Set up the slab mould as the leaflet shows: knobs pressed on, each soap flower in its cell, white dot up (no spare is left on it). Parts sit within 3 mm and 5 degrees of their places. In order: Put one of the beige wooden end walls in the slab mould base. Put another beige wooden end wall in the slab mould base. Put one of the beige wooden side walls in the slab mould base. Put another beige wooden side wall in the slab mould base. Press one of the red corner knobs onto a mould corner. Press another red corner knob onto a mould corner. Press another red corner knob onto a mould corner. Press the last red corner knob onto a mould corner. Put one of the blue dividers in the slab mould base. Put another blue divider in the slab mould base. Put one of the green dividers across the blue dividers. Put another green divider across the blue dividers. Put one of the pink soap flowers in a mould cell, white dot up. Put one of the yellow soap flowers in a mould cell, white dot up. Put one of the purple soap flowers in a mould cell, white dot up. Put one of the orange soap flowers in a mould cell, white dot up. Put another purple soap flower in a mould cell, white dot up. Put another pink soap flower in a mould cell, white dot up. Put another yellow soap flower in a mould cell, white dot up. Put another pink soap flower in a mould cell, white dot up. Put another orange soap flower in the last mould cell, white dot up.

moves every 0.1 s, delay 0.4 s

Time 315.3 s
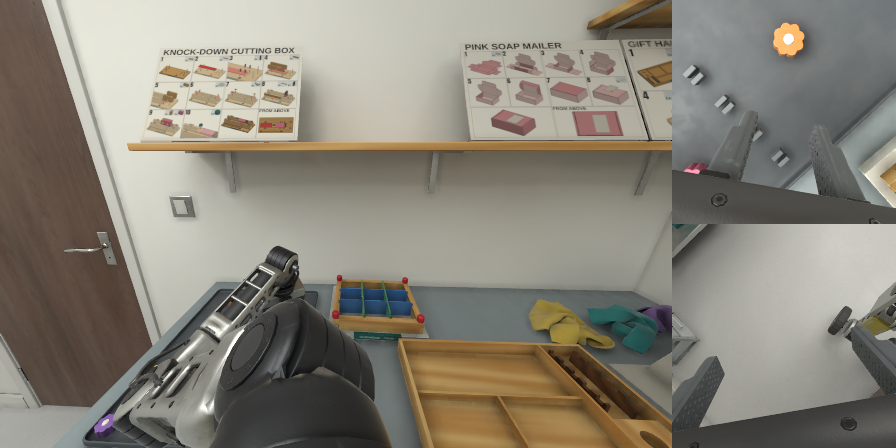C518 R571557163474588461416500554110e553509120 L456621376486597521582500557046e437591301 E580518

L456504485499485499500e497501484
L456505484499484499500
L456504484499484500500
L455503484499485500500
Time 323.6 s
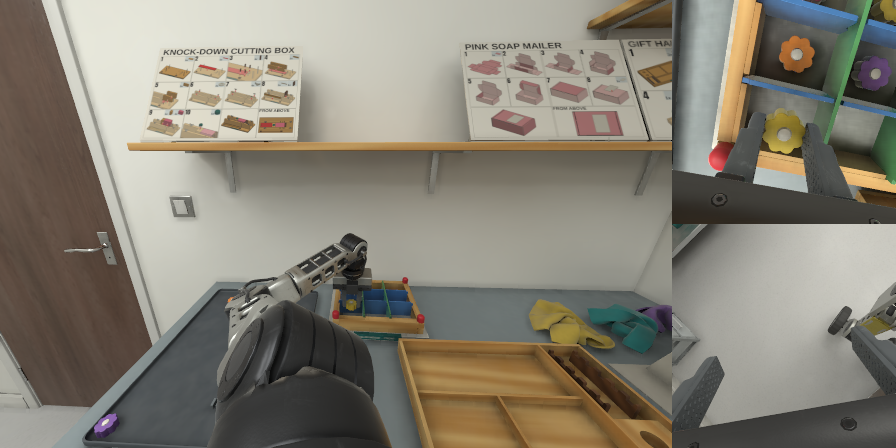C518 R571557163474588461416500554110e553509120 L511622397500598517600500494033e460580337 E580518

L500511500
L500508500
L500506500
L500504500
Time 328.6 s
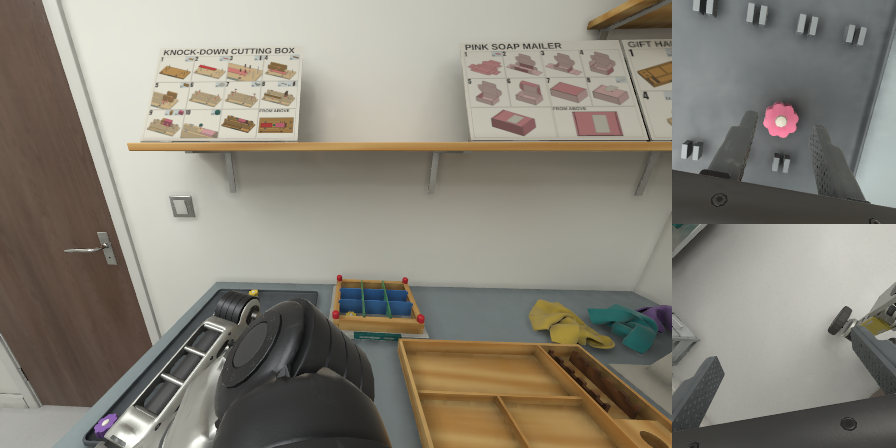C518 R571557163474588461416500554110e553509120 L456628345502597523600500492045e437593265 E580518

L500511501
L500514501
L500515500
L500513500
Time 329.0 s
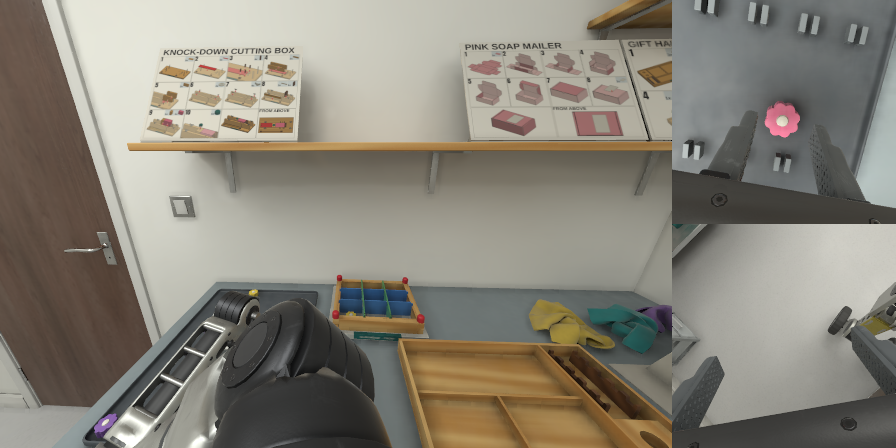C518 R571557163475588461416500554110e553509120 L456629345501597523600500493045e437593265 E580518

L500510501
L500505501
hold
hold
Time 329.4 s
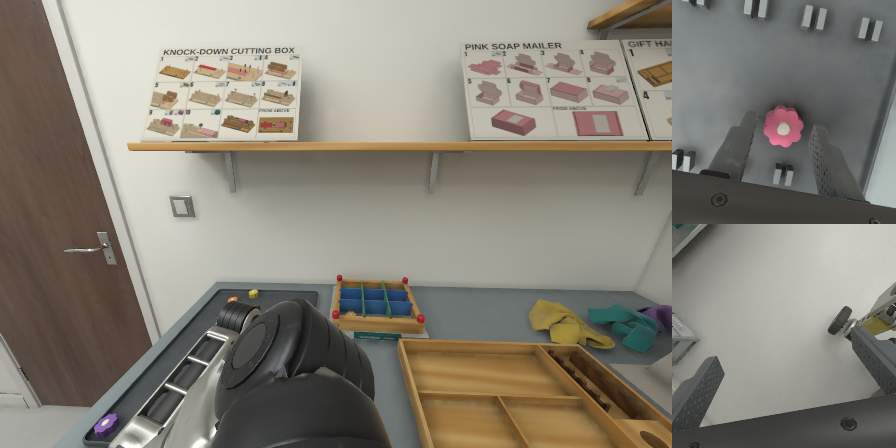C518 R571557163474588461416500554110e553509120 L456635346502597523600500493045e438595264 E580518

L500500500500500500496
hold
L500500500500500500496
hold
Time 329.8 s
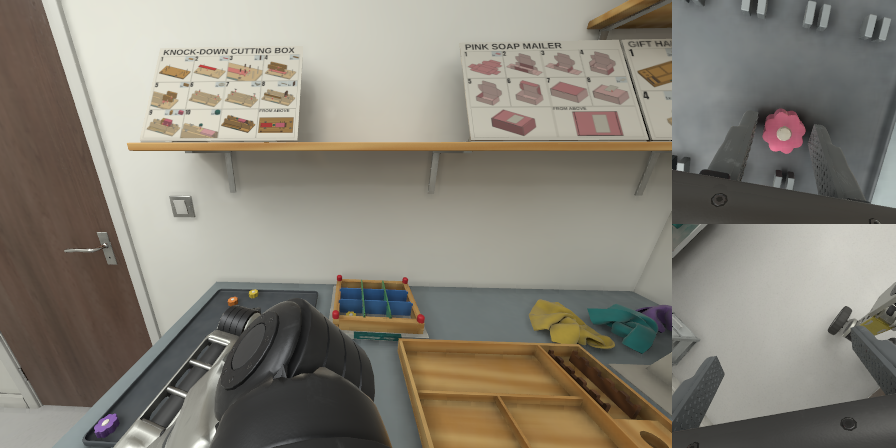C518 R571557163474588461416500554110e553509120 L456636346502597523600500493045e439595264 E580518

L500500500500500500496
hold
L500500500500500500496
hold
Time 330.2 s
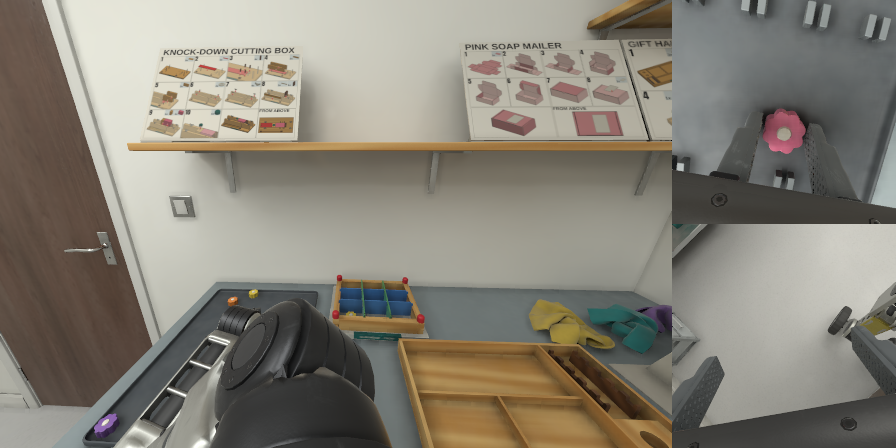C518 R571557163474588461416500554110e553509120 L456637346502597523600500493033e439595264 E580518

L500500500500500500496
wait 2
L500489500
L503477501
L515475507
L528480514
L537485519e504510541
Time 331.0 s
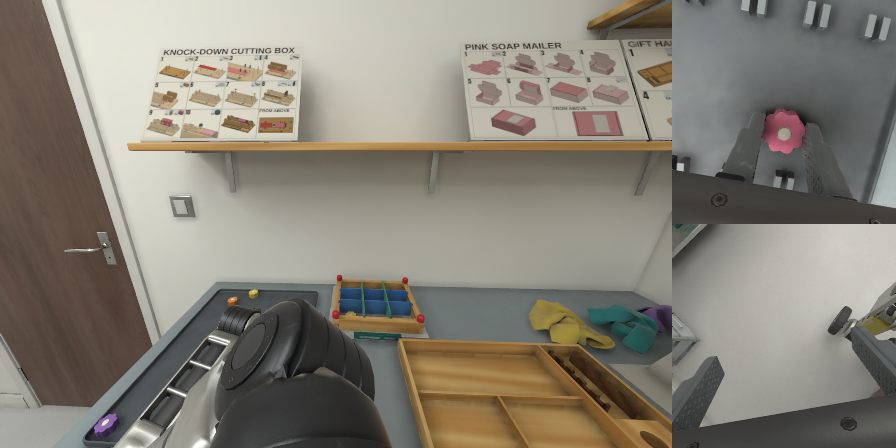C518 R571557163474588461416500554110e553509119 L456635346502597523600500493033e438594264 E580518

L541489520e509512544
L542491520e506503547
L542491521e504495548
L541491521e504490549
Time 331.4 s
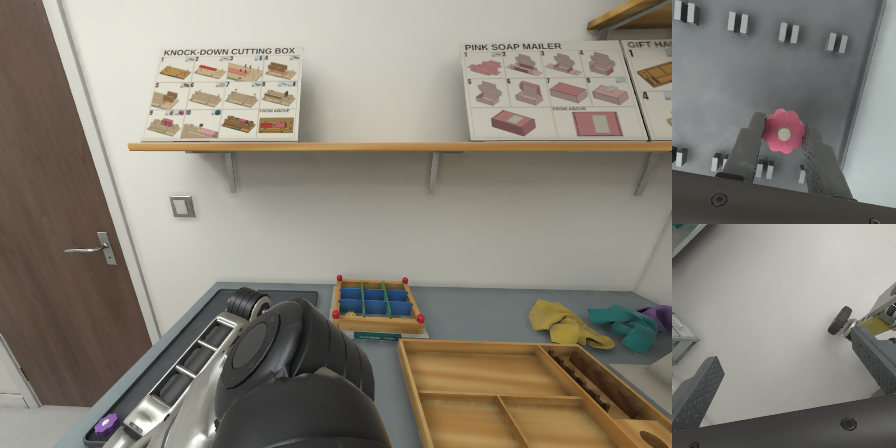C518 R571557163474588461416500554110e553509120 L464626350501597523600500493033e437596277 E580518

L541491521500499499500e508488549
L541490521e510485550
L541489521e514483549
L540488521e520485545
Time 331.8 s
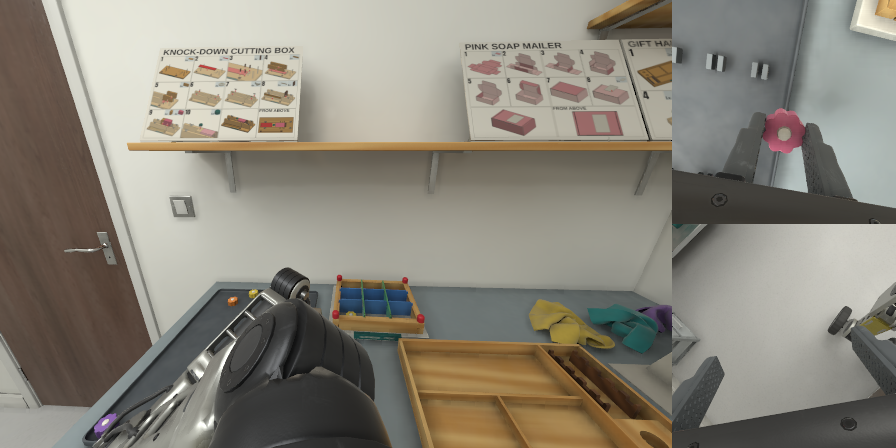C518 R571557163475588461416500554110e553509120 L482622359501597523600501493033e440595298 E580518

L540487522e521480544
L538490524e523478541
L536494527500500500500
L535498531
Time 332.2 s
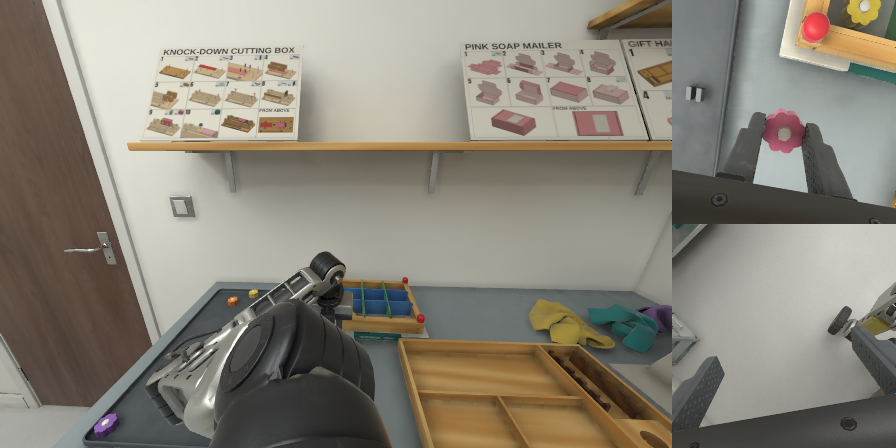C518 R571557163474588461416500554110e553508120 L500617369501597522600500494033e446588319 E580518

L533501532
L529503531
L525504527
L519505521
